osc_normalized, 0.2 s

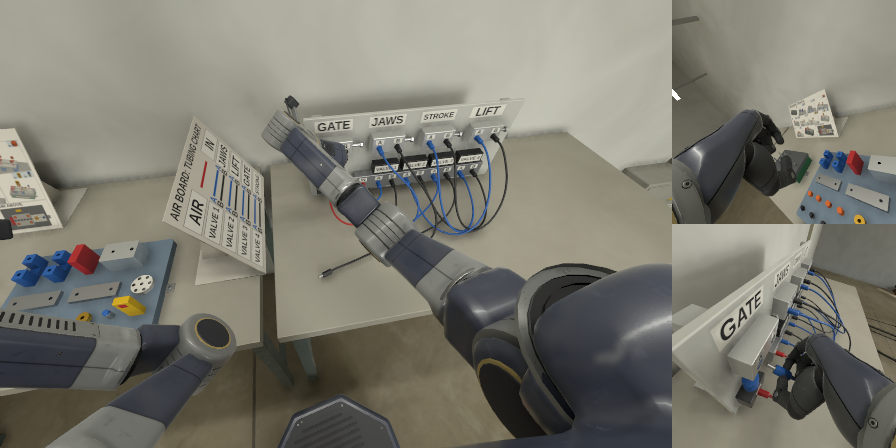R 694 -221 1034, 42 -7 -91, -16 -99 0, 2, tips 19 35 105, 18 58 107, 7 46 63, -10 43 56, -22 42 51. L 482 420 1208, 47 33 -82, -67 -47 -57, 9, tips 17 -30 106, 18 -65 108, 7 -43 74, -10 -40 66, -21 -39 59. Base. Head -20 50. Camera 108 -26 1514, 60 -22 -77, -34 -94 0

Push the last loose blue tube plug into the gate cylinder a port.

[-0.011, 0.004, 0.000, 0.000, 0.000, 0.000, 1.00, -0.003, -0.050, 0.038, -0.012, 0.044, 0.038, 0.000, 0.000, -0.013, -0.006, 0.006, -0.009, -0.002, 0.006, -0.007, -0.007, -0.001, 0.003, 0.000, 0.000, 0.000, 0.81, 0.000, 0.000, 0.000, 0.000, 0.000, 0.000, 0.000, 0.000, 0.000, 0.000, 0.000, 0.000, 0.000, 0.000, 0.000, 0.000, 0.000, 0.000, 0.000, 0.000]
